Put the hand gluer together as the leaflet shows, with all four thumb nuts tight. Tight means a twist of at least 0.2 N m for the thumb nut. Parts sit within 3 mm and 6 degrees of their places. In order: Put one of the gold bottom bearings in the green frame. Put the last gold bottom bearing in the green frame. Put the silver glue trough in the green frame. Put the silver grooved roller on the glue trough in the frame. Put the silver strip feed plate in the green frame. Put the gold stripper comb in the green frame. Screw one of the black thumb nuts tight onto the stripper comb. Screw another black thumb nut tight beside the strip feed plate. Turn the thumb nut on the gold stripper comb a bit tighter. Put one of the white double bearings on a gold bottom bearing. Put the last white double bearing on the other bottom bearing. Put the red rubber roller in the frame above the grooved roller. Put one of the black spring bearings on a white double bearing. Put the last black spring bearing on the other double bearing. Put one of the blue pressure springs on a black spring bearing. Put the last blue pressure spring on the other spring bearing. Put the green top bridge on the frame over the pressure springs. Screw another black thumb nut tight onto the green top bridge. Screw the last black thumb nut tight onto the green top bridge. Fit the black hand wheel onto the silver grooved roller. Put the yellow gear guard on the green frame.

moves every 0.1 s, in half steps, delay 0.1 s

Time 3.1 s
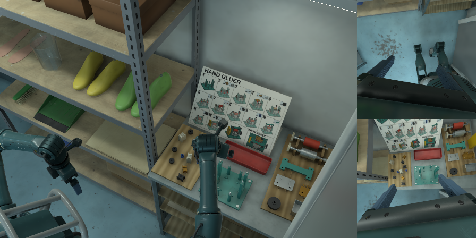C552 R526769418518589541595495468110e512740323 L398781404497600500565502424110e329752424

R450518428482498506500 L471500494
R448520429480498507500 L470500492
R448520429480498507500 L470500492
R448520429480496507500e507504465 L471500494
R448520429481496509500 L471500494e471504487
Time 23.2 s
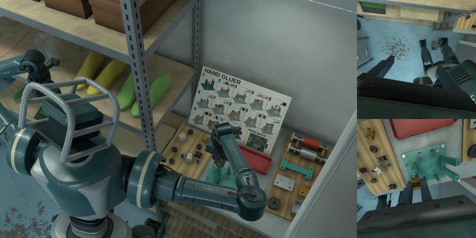C552 R535816436501600495589496454020e549752366 L381748465497600500578502438110e311726470

R494510499
R496506501501500502500
hold
hold
hold
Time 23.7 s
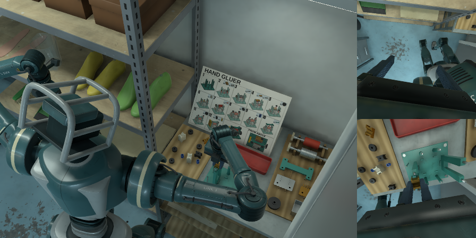C552 R535818436501600496589497455020e549752366 L381748465497600500578502438110e311726470

hold
R503502500499500498500
R503504500
R502508499
R500508500
R500508500
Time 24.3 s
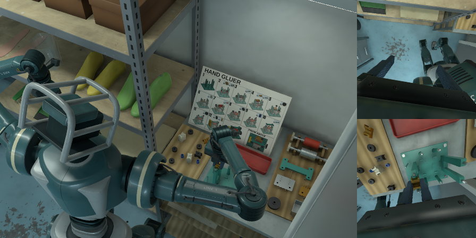C552 R535819436502600495589496455020e549752366 L381748465497600500578502438110e311726470

R500510500
R499512498
R499512498
R500510500
R500510500
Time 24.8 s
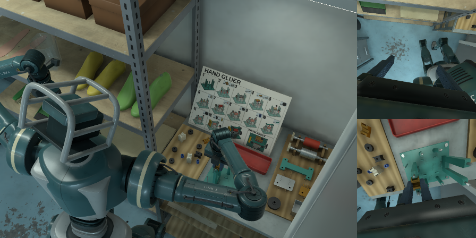C552 R535822436502600495589496455020e549752367 L381748465497600500578502438110e311726470

R500510500
R500512500
R500512500
R500512500
R500510500
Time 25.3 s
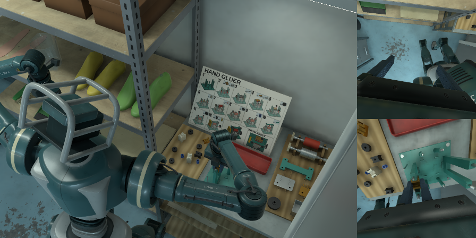C552 R535825436502600495589496455020e549753367 L381748465497600500578502438110e311726470

R500510500
R498510501
R498512501
R500512500
R502510499
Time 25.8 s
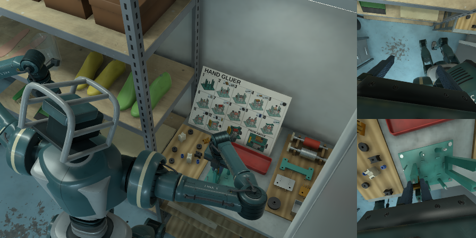C552 R535829436502600495589496455020e549754368 L381748465497600500578502438110e311726470

R502510499
R500512500
R500512500
R500510500
R500508500
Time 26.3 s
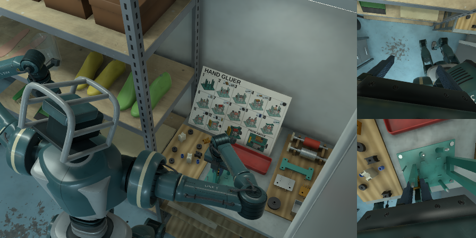C552 R535832436502600495589496455020e549755369 L381748465497600500578502438110e311726470

R499510498
R500510500
R500512500
R500512500
R500510500
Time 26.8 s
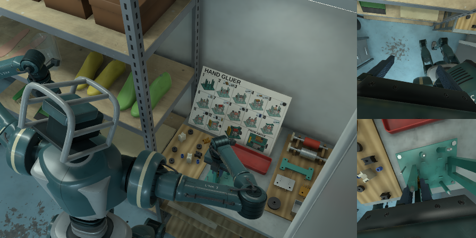C552 R535835436502600495589496455020e549756370 L381748465497600500578502438110e311726470

R500510500
R500510500
hold
R502502499
hold
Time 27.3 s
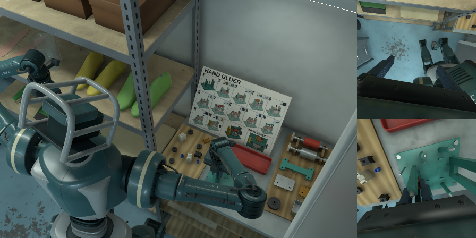C552 R535837436502600496589496455020e549757370 L381748465497600500578502438110e311726470

hold
R500500500500500500515
R500500500500500500511
hold
hold
hold
